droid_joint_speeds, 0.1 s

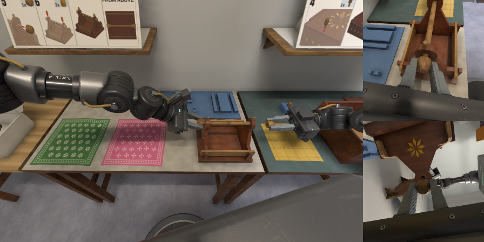R joints 114 102 -133 108 -27 61 46, 358 -419 137, 27 95 -17, -96 27 0, 25. L joints 98 8 -108 108 -20 -3 77, 432 -166 139, -3 -79 -61, -93 24 -26, 24. Torso joints 656. Base. Head -15 50. Camera 125 -20 548, 62 -17 -77, -26 -97 0

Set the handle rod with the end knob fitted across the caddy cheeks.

[0.00, 0.00, 0.00, 0.00, 0.00, 0.00, 0.00, 0.86, 0.01, -0.05, 0.02, -0.02, -0.02, -0.01, 0.04, 0.87, 0.000, 0.000, 0.000, 0.00, 0.00, 0.00]
